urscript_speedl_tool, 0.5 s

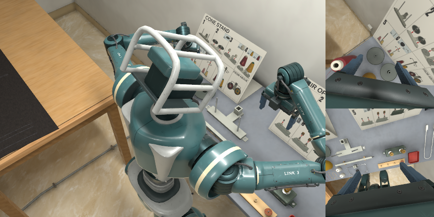R 346 913 682, 0 100 0, 61 0 -79, 110. L 62 1052 1195, 13 89 45, 97 -2 -23, 92. Base. Camera 1271, -5 78 63, 100 6 0

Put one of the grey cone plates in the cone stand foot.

speedl(in_tool([0.000, 0.000, 0.000, 0.00, 0.00, 0.00]), a=5) # right
rq_move(0) # right
speedl(in_tool([-0.036, 0.001, 0.163, 0.81, 0.00, -1.51]), a=5) # left
rq_move(150) # left
set_base([0.001, 0.000, 0.000])
